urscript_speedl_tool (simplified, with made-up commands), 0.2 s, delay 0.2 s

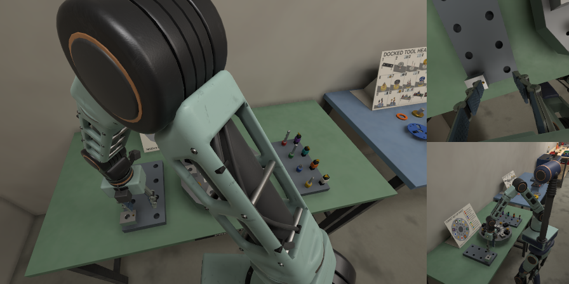R -237 622 267, 1 100 0, 99 -1 14, 66. Base. Camera 723, 0 76 65, 100 0 0

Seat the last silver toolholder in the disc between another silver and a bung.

speedl(in_tool([-0.009, -0.068, 0.027, 0.04, 0.01, -0.11]), a=5)
rq_move(134)
set_base([0.000, 0.000, 0.00])
